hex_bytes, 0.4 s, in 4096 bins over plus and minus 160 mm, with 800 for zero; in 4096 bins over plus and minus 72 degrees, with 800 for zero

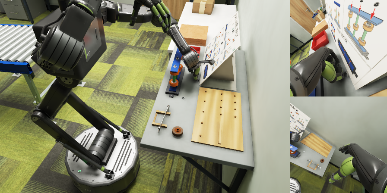R 4 318 707, 0 100 0, 96 0 -27, 96, tips 15 -12 123, 21 106 124, 4 106 125, -13 107 122, -28 104 102. L 272 802 1054, 13 99 0, -29 4 -96, 10, tips 18 -29 106, 18 -65 107, 6 -43 73, -10 -41 65, -22 -39 59. Base. Camera 1599, -2 67 75, 100 3 0

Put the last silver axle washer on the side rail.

800800800800800800000800800800800800800800800800800800800800800800804805824800800800E628008008008017F880C8008008008008008007F780080F800800800
